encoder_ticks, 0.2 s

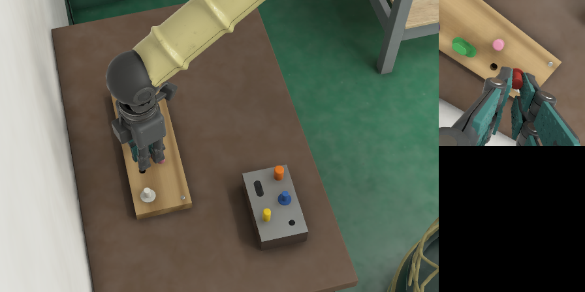R joints 127 -4 31 70 -25 -62 -5, 872 75 944, 0 0 -100, -65 76 0, 12. Torso joints 537. Camera 632 761 2097, 8 -53 -85, -99 -13 -2
3490,2003,2405,2848,1758,1339,1991,12,537

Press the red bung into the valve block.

3519,2004,2414,2906,1756,1364,1990,0,537
